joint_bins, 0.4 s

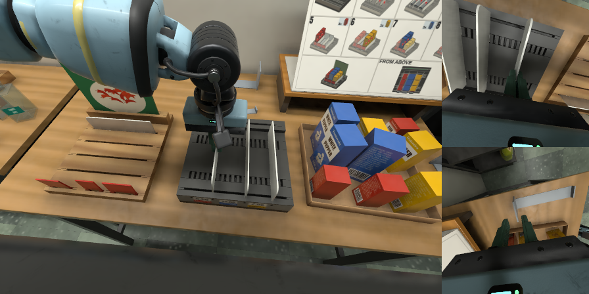R joints 131 71 -99 73 93 -94 93, 511 -577 952, 0 0 -100, -100 2 0, 26. L joints 135 19 -105 106 -78 77 83, 444 35 929, 1 0 -100, 1 100 0, 2. Torso joints 384. Base. Camera 195 6 1276, 58 5 -81, 8 -100 0

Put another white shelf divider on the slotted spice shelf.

128 128 128 128 128 128 128 61 127 128 127 128 126 127 128 0 128 128 128 128
